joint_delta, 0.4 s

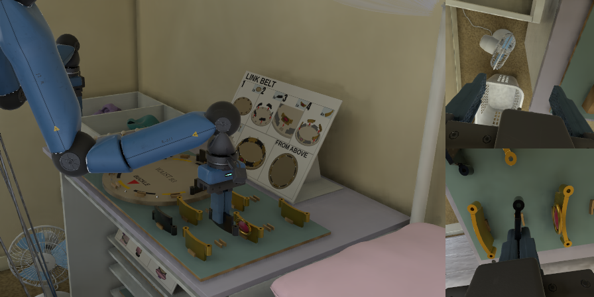R joints 34 10 102 0 -111 -124, 419 -441 82, 0 0 -100, 100 0 0, 7. L joints 37 12 101 0 -113 -37, 417 467 97, 0 0 -100, 0 -100 0, 94. Torso joints 672. Base. Camera -216 -1350 648, 54 77 -34, 82 -57 2

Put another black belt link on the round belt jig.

R469480562500459475493 B500500500
